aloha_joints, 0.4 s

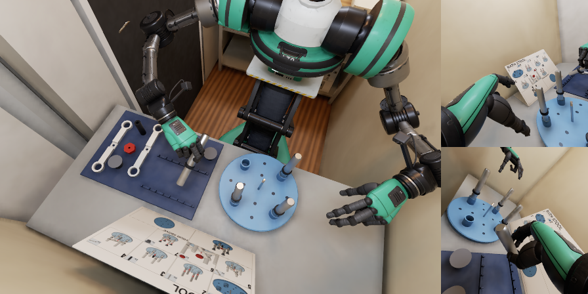R joints 41 61 -37 110 98 -54 -40, 479 -153 171, 15 23 -96, 35 90 28, 18, tips 15 32 124, 25 65 125, 6 63 125, -10 42 56, -22 42 51. L joints 3 41 22 120 83 -65 -7, 470 268 246, 26 -52 -81, -85 29 -45, 96, tips 15 12 123, 24 -105 124, 6 -106 125, -10 -40 66, -22 -39 60. Torso joints 278. Base. Camera 715 36 804, -42 -17 -89, -43 90 2
[0.056, 0.713, 0.378, 2.100, 1.447, -1.130, -0.116, 1.00, 0.015, 0.012, 0.123, 0.024, -0.105, 0.124, 0.006, -0.106, 0.125, -0.010, -0.040, 0.066, -0.022, -0.039, 0.060, 0.717, 1.063, -0.652, 1.928, 1.702, -0.947, -0.704, 0.18, 0.015, 0.032, 0.124, 0.025, 0.065, 0.125, 0.006, 0.063, 0.125, -0.010, 0.042, 0.056, -0.022, 0.042, 0.051, 0.278, 0.000, 0.000, 0.000]

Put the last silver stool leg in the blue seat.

[0.056, 0.713, 0.378, 2.100, 1.447, -1.130, -0.116, 1.00, 0.015, 0.012, 0.123, 0.024, -0.105, 0.124, 0.005, -0.106, 0.125, -0.010, -0.040, 0.066, -0.021, -0.039, 0.060, 0.732, 1.024, -0.679, 2.040, 1.634, -0.897, -0.264, 0.03, 0.017, 0.049, 0.119, 0.023, 0.054, 0.122, 0.006, 0.057, 0.122, -0.010, 0.042, 0.056, -0.021, 0.041, 0.051, 0.278, 0.000, 0.000, 0.000]
